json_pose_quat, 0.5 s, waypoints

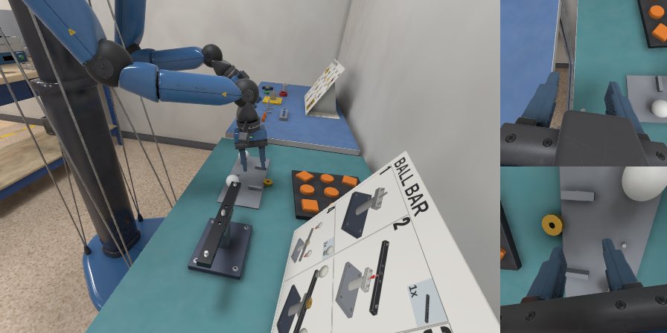R 534 53 54, 17 3 -98, -91 -38 -17, 46. L 446 290 178, 73 15 -66, 7 -99 -14, 60. Base. Camera 717 -539 435, -27 81 -53, 93 35 6
{"right": {"position": [0.534, 0.053, 0.054], "rotation": [0.060, -0.829, 0.552, -0.065], "gripper": 0.046}, "left": {"position": [0.446, 0.290, 0.178], "rotation": [0.079, -0.912, -0.002, -0.402], "gripper": 0.060}, "base": [0.000, 0.000, 0.000]}

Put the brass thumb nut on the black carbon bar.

{"right": {"position": [0.571, 0.045, 0.057], "rotation": [0.061, -0.970, 0.145, -0.184]}, "left": {"rotation": [0.080, -0.913, -0.002, -0.401]}}
